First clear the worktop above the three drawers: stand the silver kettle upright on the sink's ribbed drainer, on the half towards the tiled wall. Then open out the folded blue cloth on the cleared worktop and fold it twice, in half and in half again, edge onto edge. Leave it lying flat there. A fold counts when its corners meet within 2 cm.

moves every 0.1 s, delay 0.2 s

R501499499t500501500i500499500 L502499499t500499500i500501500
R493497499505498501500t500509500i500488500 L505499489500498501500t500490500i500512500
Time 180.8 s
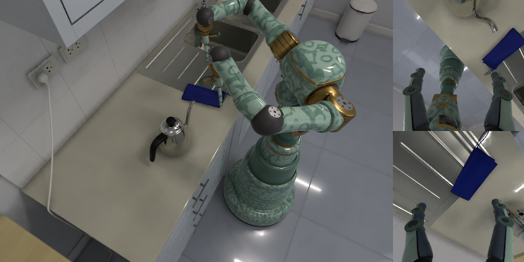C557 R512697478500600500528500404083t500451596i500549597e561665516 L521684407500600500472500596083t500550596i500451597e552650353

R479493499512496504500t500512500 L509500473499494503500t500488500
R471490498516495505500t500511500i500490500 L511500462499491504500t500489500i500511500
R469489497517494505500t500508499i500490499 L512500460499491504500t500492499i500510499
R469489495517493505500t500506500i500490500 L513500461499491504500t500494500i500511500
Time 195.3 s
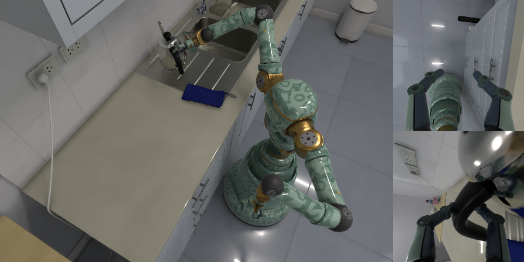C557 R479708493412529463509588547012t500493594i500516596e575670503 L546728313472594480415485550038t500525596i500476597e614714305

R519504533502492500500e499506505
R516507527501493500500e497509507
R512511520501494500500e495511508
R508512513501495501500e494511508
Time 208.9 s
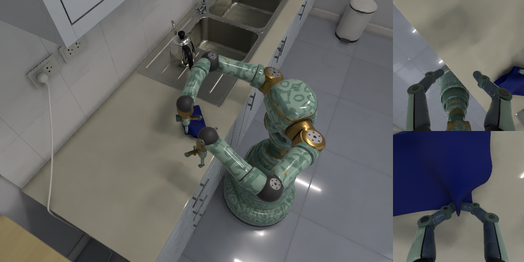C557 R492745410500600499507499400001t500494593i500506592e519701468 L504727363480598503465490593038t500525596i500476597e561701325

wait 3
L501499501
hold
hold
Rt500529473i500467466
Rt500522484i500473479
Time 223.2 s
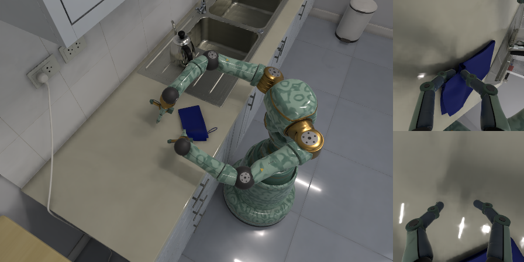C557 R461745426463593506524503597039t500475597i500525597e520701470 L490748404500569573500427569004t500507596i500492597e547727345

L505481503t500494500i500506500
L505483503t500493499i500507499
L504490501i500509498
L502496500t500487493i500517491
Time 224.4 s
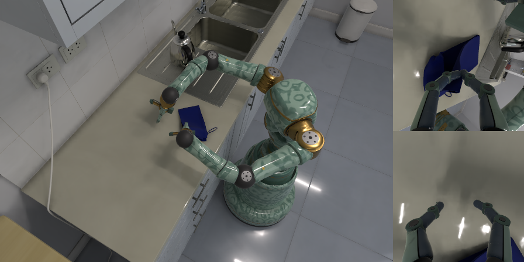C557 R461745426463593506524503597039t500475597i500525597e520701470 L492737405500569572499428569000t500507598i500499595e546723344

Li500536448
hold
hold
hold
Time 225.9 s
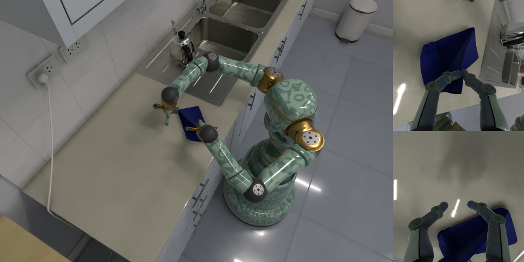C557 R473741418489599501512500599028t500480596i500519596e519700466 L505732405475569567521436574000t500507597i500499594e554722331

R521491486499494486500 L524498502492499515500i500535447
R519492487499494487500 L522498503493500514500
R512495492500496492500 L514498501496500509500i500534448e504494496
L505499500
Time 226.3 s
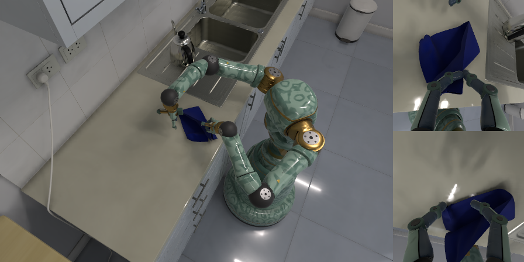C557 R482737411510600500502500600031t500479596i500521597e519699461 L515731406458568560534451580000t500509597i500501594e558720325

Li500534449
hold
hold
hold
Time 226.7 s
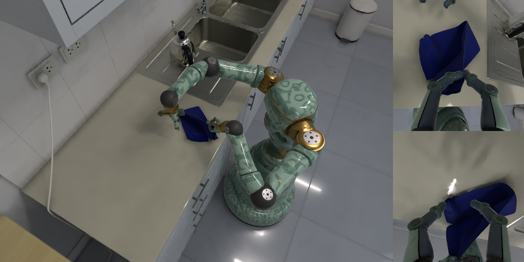C557 R483736410514599500500500600031t500479596i500521597e518699458 L517731406455567558537454581000t500509597i500502594e559718324

hold
L501500501
hold
L501499501
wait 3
R506500498497493503500t500504499i500494499 L507500507497500503500
R511501496494486505500t500518494i500475490 L513501514494501506500
R513501496494483506500t500507499i500490498 L516502517493501507500
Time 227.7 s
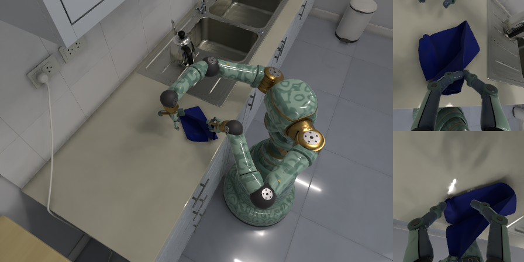C557 R483736410514599500500500600031t500479596i500521597e518699458 L517731406455567558536454581000t500509597i500502594e559718325

R512501496494483506500t500520492i500474486 L516502516493501507500
R512501495494484506500t500492503i500512505 L515502516493502507500
R512502495494484506500 L515501517493502506500
R512502496494483506500 L515501516493501506500
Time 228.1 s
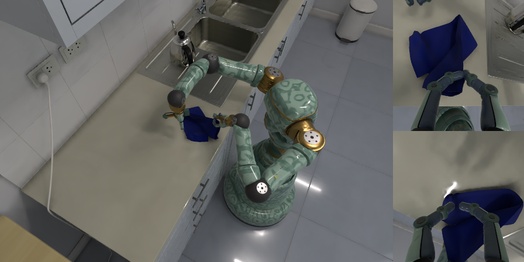C557 R488737408506600494476507597001t500492593i500504592e519700464 L523732412449568552541466584000t500509597i500502594e555716329

R512501496494483506500 L515502516493501507500
R512501496494483505500 L515502516493502507500
R512501495494483505500i500501500 L514501515494501506500
R512502495493484506500e502503509 L510501509496500504500
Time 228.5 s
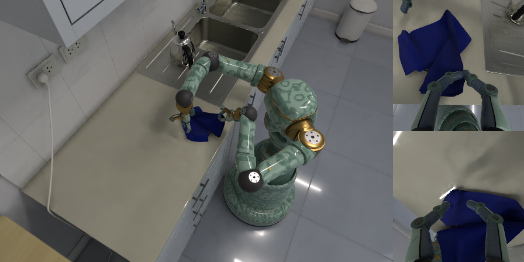C557 R492738406500599486452512587022t500483596i500516597e520701469 L529733419443568546546480586000t500509597i500502594e549713338

R512502496493484506500
R512501495494483506500
R512501494494483506500
R512501495494483506500
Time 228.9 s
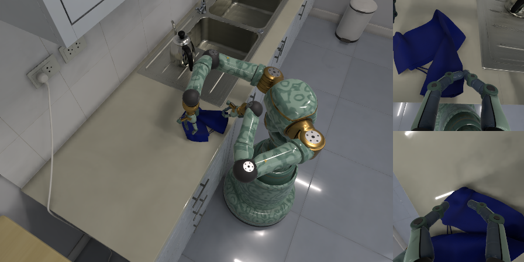C557 R497739404496597475430515570024t500482596i500517597e521703473 L532734424439567543548488587000t500509597i500502594e545711344

R512502496494484506500 L501499500
R512502495494484506500
R511501495494483506500
R511502495494483505500
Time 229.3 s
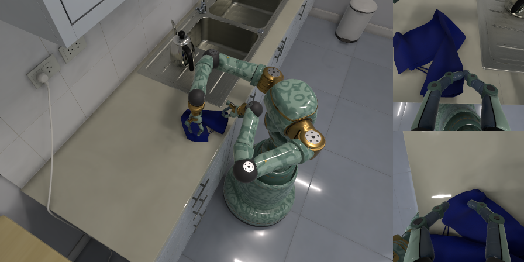C557 R502740401495594466414513549024t500482596i500517597e521705477 L532734424440567543548488587000t500510597i500502594e546711344

R511502496494484505500
R511503497494484506500
R510506499494483506500
R509511503494483506500
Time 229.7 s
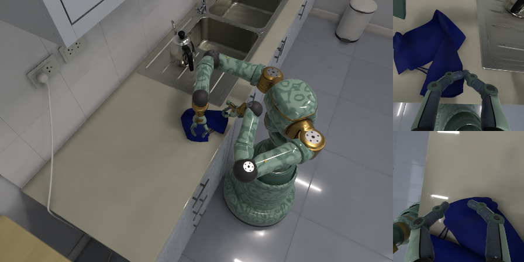C557 R506741399497590456403509524024t500482596i500517597e522708479 L532734424440567543548488587000t500510597i500502594e546711344

R508514506494485506500
R505509504496491503500
R502502501499497501500
hold
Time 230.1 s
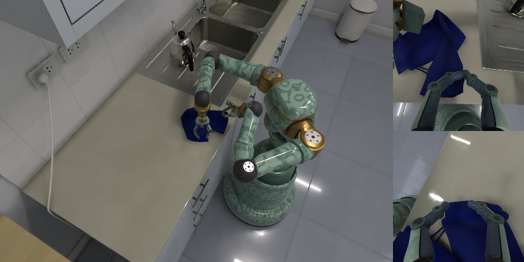C557 R510746400501585448400501499024t500482596i500517597e524713484 L532734424440567543548488587000t500510597i500502594e546711344

hold
R501505500e500499500
R501511500
R501513499
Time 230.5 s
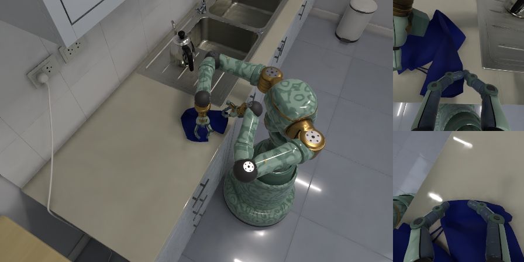C557 R510746401502585447400500496024t500482596i500517597e524714485 L532734424440567543548488587000t500510597i500502594e546711344

R501512499
R501507499
R501503500
Rt500504500i500496500
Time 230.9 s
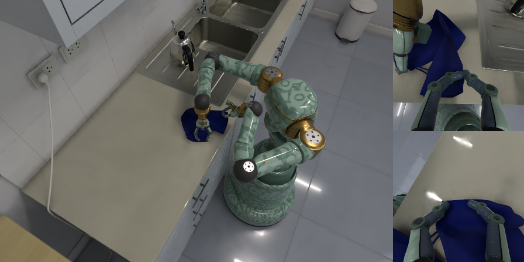C557 R510751400502585447400500496024t500482596i500517597e524715485 L532734424440567543548488587000t500510597i500502594e546711344

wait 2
Rt500505500i500495500
hold
Rt500501500i500499500
Rt500518493i500478489
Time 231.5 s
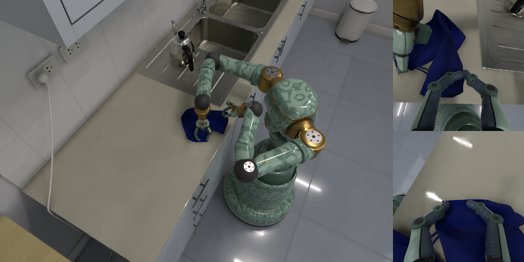C557 R510751400502584446400500496021t500483597i500515597e524715485 L532734424440567543548488587000t500510597i500502594e546711344

Rt500531480i500463469
Rt500536469i500463454
Rt500526478i500471468
R500495500t500525478
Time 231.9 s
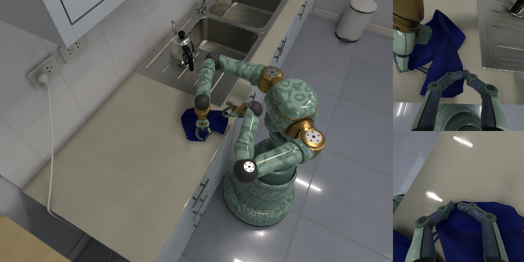C557 R510752400502585447400500496000t500494593i500500591e524716485 L532734424440567543548488587000t500510597i500502594e546711344

R497484500t500525477i500471466
R495477499t500526476i500470464
R495475499
R497481499500499500500t500497504i500505506
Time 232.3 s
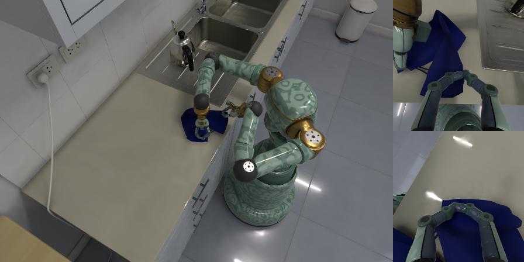C557 R509749401502585447400500497000t500496593i500500591e524715484 L532734424440567543548488587000t500510597i500502594e546711344

R499491499i500504506
Rt500499503i500503505
Rt500504500i500500502
Rt500505500
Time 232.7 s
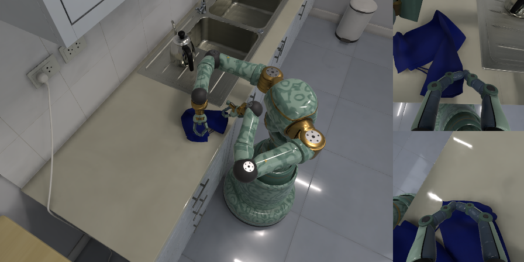C557 R507742400502585447400500496000t500493596i500502595e524712483 L532733424440567543548488587000t500510597i500502594e546711344

Rt500511495i500485492 Li500534447
Rt500524482i500468470
Rt500524481i500467468
Rt500516489i500475481
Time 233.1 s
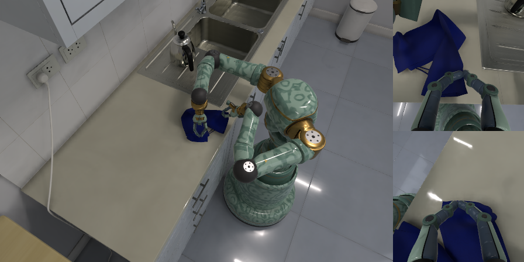C557 R507742400502585447400500496000t500496597i500503597e524712483 L532734423440567543548488587000t500509597i500501594e546711344

Rt500507496i500485491
Rt500499500i500494497
hold
R502502500501500500500t500498500i500498498
R502506500502501500500t500490500i500509500
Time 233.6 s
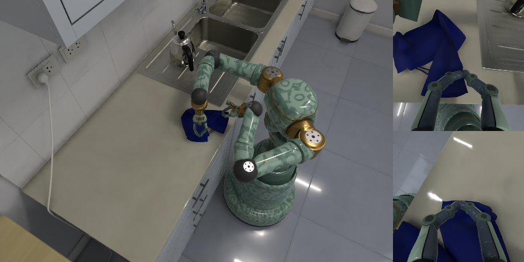C557 R507742400502585447400500496000t500497595i500503597e524712483 L532734424440567543548488587000t500509597i500502594e546711344

R502509500503502500500t500482501i500520501
R501509500503502501500t500481501i500522501
R501509499503501501500t500488500i500516500
R502510499503501500500
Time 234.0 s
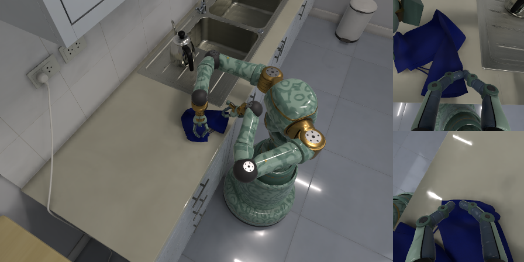C557 R507745401502586449400500497011t500487596i500509597e523712483 L532734424440567543548488587000t500509597i500502594e546711344

R502507500503501500500t500499500i500502499
hold
R501504500t500501500
R501511500i500499500
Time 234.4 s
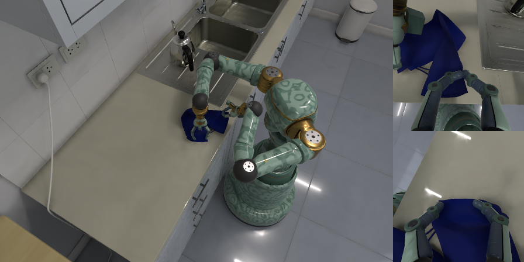C557 R507749401501588453400500499038t500475596i500524597e523713482 L532734424440567543548488587000t500509597i500501594e546711344

R501510500t500505500i500495500
R501504499
R502504499t500505500
Rt500505500
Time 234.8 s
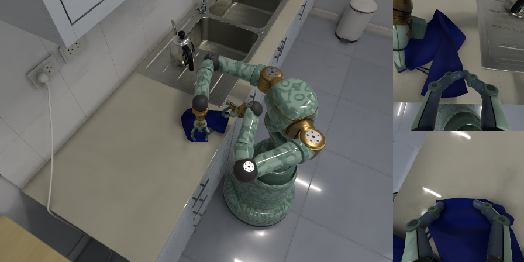C557 R507751401500588453400499499037t500476596i500524596e523714482 L532733424440567543548488587000t500509597i500501594e546711344

hold
Rt500501500i500498500
Rt500519494i500473490
Rt500533482i500457471
Rt500539472i500456457
Rt500528478i500470469
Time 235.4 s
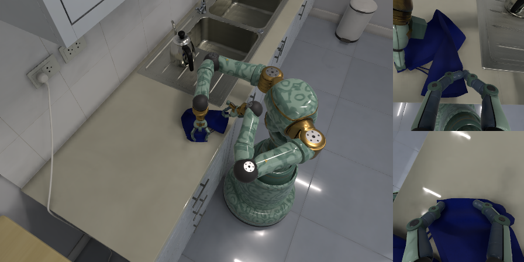C557 R508752401501588453400500499019t500482595i500512594e523715482 L532734424440567543548488587000t500509597i500501594e546711344

R500496500i500470472
R499490500
R498486499t500527477i500469468
R499484499t500525481i500472475
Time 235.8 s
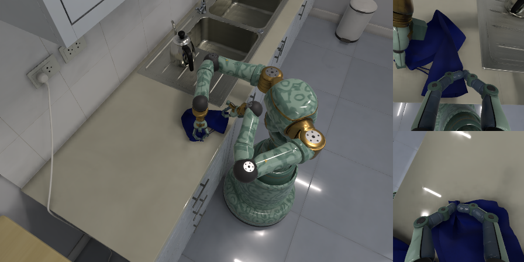C557 R507752401501588453400500499000t500493592i500503590e523715482 L532734424440567543548488587000t500509597i500501594e546711344

R499483500t500520487i500477484
R498484500t500515493i500484492
R499489499t500515492i500484491
R500494499i500483490
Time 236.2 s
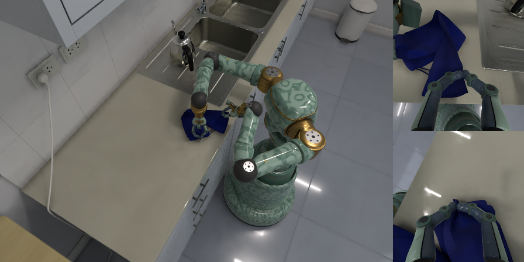C557 R506745401500588453400500499000t500493594i500503592e523712481 L532733424440567543548488587000t500509597i500501594e546711344

Rt500516491i500482489
hold
hold
R496494501500505500500t500517491 L501497499
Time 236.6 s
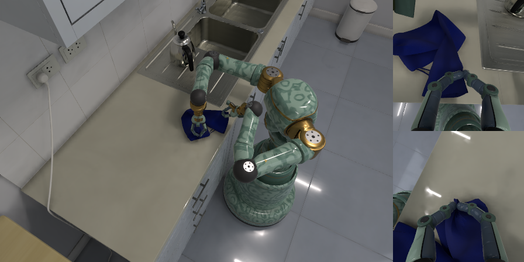C557 R505743401500588453400500499000t500492595i500503593e523711481 L532734424440567543548488587000t500509597i500501594e546711344

R488486503501513500500 L500494497
R484481503501517499500t500517490i500481488 L499493496499500501500
R483480503501518499500t500517490 L499493495
R482480504502518500500e499486495 L499492495499500501500
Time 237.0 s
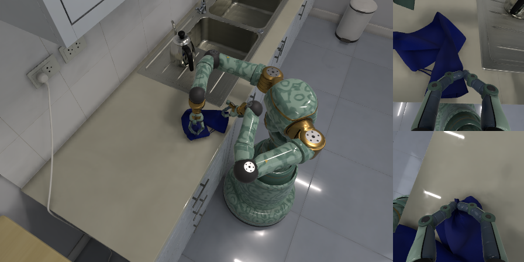C557 R501739402495589454401500511000t500493595i500503593e523709481 L532732423439567543548488587000t500509597i500501594e546710344

R482480503502518500500e500486494 L499492495
R482480503501518500500e499487492 L499492495
R482480504501518500500 L499492495499500501500
R482480504501518500500 L499491494
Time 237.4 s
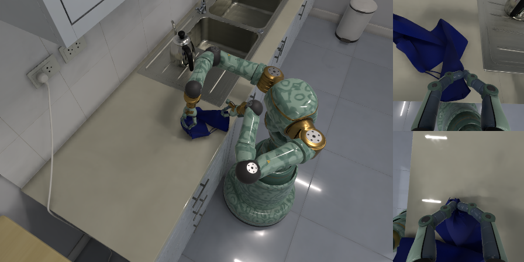C557 R492729403482590460409501541000t500493595i500503593e522702478 L531729421439567542548489587000t500509597i500501594e547707341

R483480505501518500500 L498490493
R482479506500518502500 L497489492499500501500
R482478508497517505500 L497489491499500502500
R481478509495516506500 L497488490499500502500
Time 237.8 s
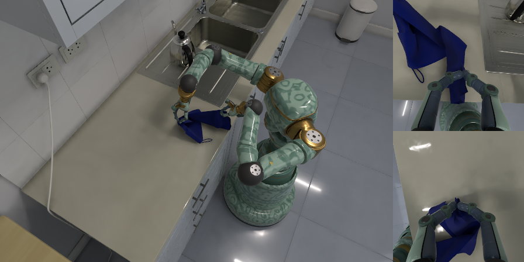C557 R484722406473590466421500562000t500493595i500503593e522698476 L529725418438567541548491587000t500509597i500501594e549706339

R481479510494515507500 L497487490500500503500
R482479511495515507500 L496486489500500503500
R482478511495516507500 L496486488
R482478510495516507500 L496486487499500502500
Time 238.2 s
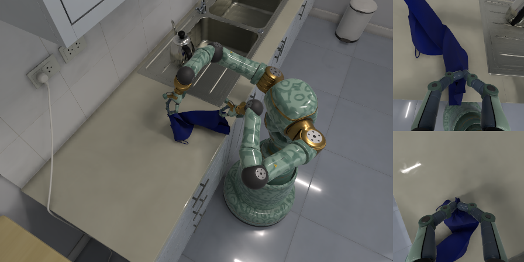C557 R475713410457584468439499579000t500493595i500503593e523695476 L527720414436565541549494587000t500509597i500502594e551703336

R482478510494516507500 L496485487499500503500
R482479511494516508500 L496486487500500503500
R482479512495516508500 L496486487500500502500
R483480513495516507500 L495486486500500502500
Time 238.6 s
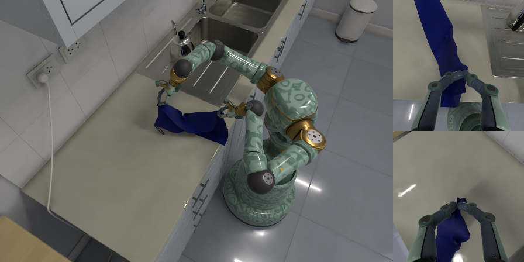C557 R466703415442577474460501592000t500493595i500503593e524692476 L525714408434563540549496587000t500509597i500502594e555701331

R484482513495515508500 L495486486500500502500
R485483514495515509500 L495486486500500502500
R486484515495515510500 L494486486500499502500
R487485515496515510500 L494486485500499502500
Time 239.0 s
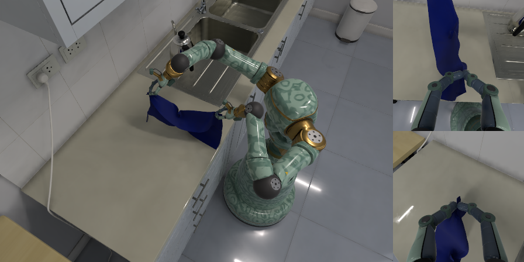C557 R458695421428567484482505598000t500493595i500503593e525690474 L522708402432561540549498587000t500509597i500502594e559701326

R487485515496514509500i500480487 L494486485500500502500
R487485515495514509500 L494486485500500502500
R487486516495515510500 L494486485
R487486516496515510500 L494486485500499502500
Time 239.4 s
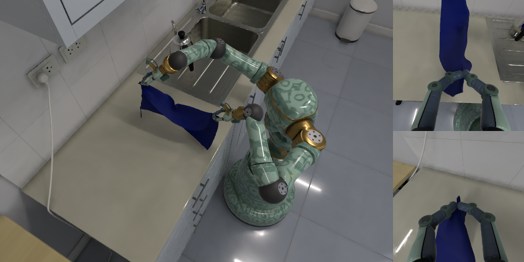C557 R450687429416554498506512599000t500493595i500503594e525688474 L519701395430559539548499587000t500509597i500502594e564700322

R487485515496515510500 L494486485
R491489511497511507500 L496490489500500501500
R497495505 L499495496
R501498502500501501500
